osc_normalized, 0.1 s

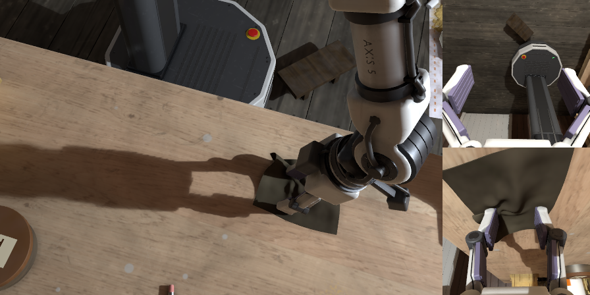R 415 -609 899, -38 0 -93, 0 -100 0, 44. L 680 247 1250, 0 0 -100, 0 -100 0, 96. Camera 392 -875 1558, -13 41 -90, 95 30 0

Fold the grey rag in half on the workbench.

[0.002, -0.002, 0.024, 0.002, -0.021, 0.000, 0.08, 0.000, 0.000, 0.000, 0.000, 0.000, 0.000, -1.00]
